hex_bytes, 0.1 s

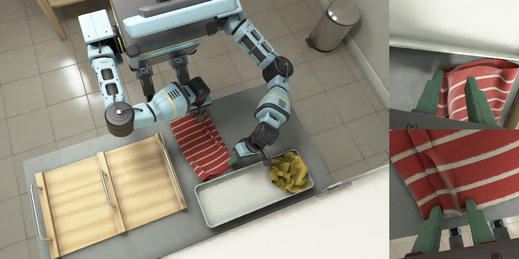R 53 1185 529, 0 100 0, -94 0 -35, 32. L 209 1167 301, -43 86 -28, -81 -50 -30, 30. Base. Camera 1205, 4 94 35, 100 -4 0

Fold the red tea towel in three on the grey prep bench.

7FF7E37FF800800800ACB80180F7F2800800800B30800800800
